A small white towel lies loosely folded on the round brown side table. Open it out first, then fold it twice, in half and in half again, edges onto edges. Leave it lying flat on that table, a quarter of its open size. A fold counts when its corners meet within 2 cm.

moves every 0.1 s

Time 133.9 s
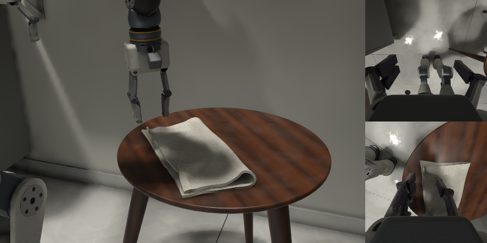C524 R482584453501600499596499529049e514483412 L395556499500600500594500467120e337472520

hold
hold
R499501500
hold
hold
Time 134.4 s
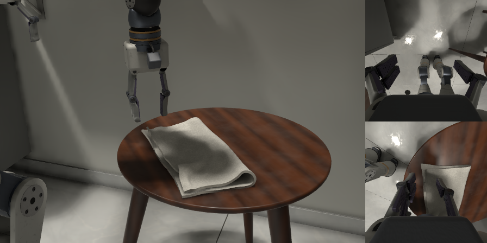C524 R482584454500600500596500529049e514483414 L395556499500600500594500467120e337472520

R498516498501500496500
R495530498502500493500
R494527498
R496515499
R499506500501500500500
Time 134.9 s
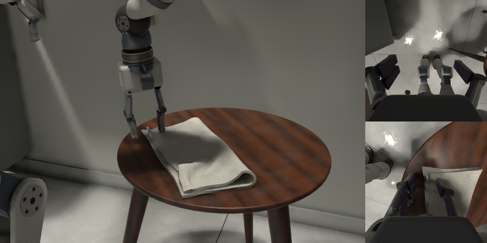C524 R480595453507600502596493528049e513488424 L395556499500600500594500467120e337472520

R500502500
hold
R500500500500500500491
hold
hold
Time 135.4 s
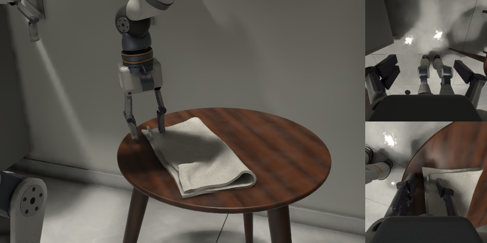C524 R480595453507600502596493528049e513488424 L395556499500600500594500467120e337472520

hold
hold
hold
R500500500500500500492
R502500500
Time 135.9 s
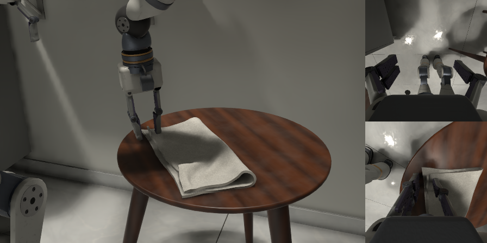C524 R480595453507600502596493528032e513488424 L395556499500600500594500467120e337472520

R504500501500500500492
R505500501
R504500501500500500493
R504501502
R505501502500500500493
